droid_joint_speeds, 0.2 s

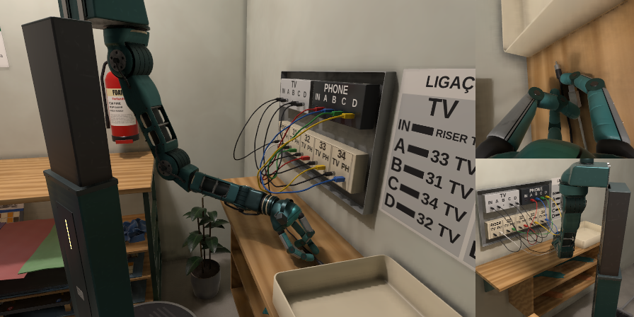R joints 73 17 64 55 17 126, 207 -590 35, 5 -77 -63, -4 63 -78, 30, tips 0 29 107, 17 10 152, -17 10 152. Torso joints 734. Base. Camera -421 -826 493, 75 60 -30, 63 -78 1

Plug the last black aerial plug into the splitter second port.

[0.00, 0.00, -0.02, -0.09, 0.02, 0.10, 0.80, 0.000, 0.000, 0.000, 0.000, 0.000, 0.000, 0.000, 0.000, 0.000, 0.000, 0.000, 0.000, 0.00]
